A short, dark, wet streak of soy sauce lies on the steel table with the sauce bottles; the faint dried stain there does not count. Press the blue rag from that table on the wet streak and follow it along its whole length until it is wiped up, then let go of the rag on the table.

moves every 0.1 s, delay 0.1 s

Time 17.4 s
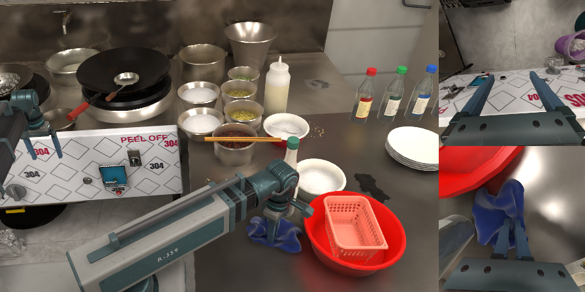C539 R537716411500600499443499418003e516653398 L342716501500600499400500490080e344653477

R500499500
hold
hold
hold
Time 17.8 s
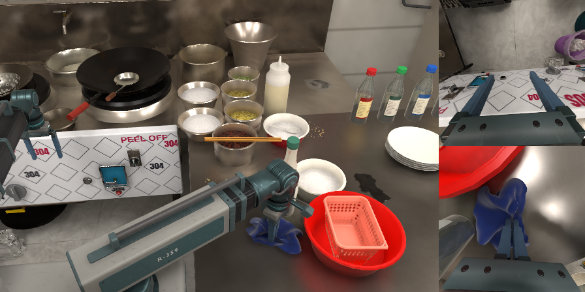C539 R537716411500600499443499418003e516653398 L342716501500600499400500490080e344653477

hold
hold
hold
hold
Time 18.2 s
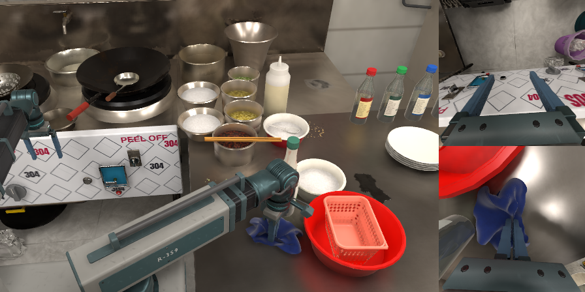C539 R537716411500600499443499418003e516653398 L342716501500600499400500490080e344653477

hold
hold
hold
hold
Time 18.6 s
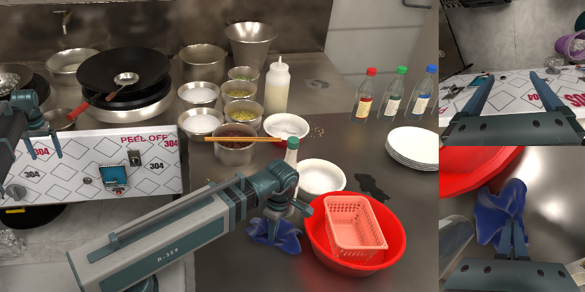C539 R537716411500600499443499418003e516653398 L342716501500600499400500490080e344653477

hold
hold
hold
hold
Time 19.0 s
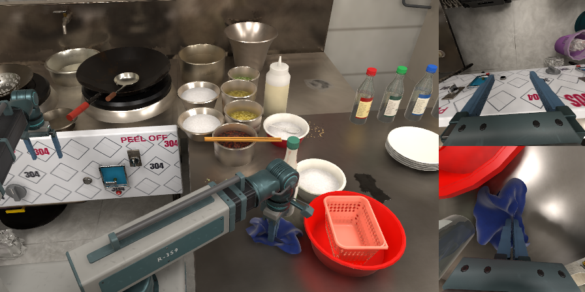C539 R537716411500600499443499418003e516653398 L342716501500600499400500490080e344653477

hold
hold
hold
hold
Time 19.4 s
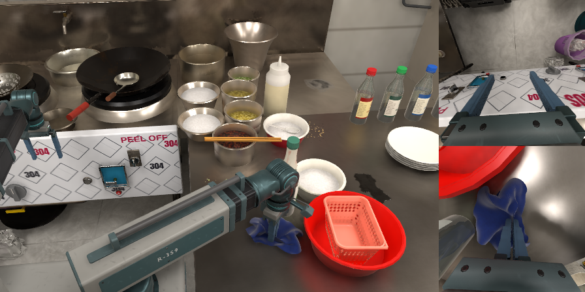C539 R537716411500600499443499418003e516653398 L342716501500600499400500490080e344653477

hold
hold
hold
hold
